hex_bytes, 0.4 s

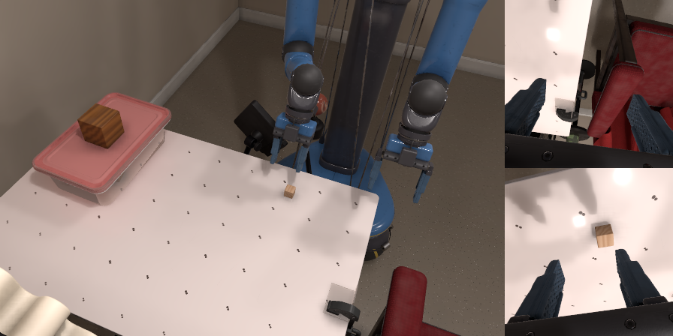R 116 788 763, -15 93 -33, 92 1 -39, 60. L 355 740 636, -15 92 -37, 93 0 -37, 94. Camera 881, 2 73 68, 100 -3 0

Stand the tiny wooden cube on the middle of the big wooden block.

88191C8787FA83A7FC5C9800800800800800800000
